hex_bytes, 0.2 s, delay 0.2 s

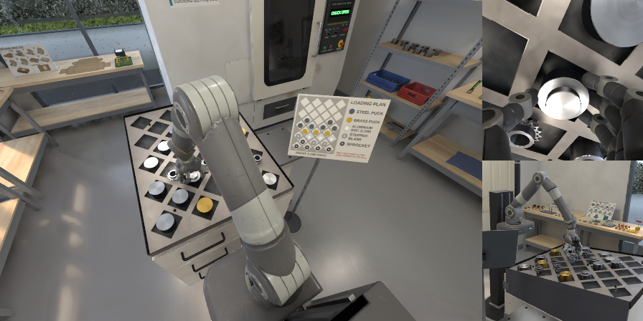R -250 743 566, -6 98 20, -99 -4 -12, 69, tips 0 -46 176, 30 35 177, 0 46 178, -30 36 177. Base. Head -27 48. Camera 798, 0 74 67, 100 0 0

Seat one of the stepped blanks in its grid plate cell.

7D780A733800800800A6180080080080080180C800800800800800800800800800800800
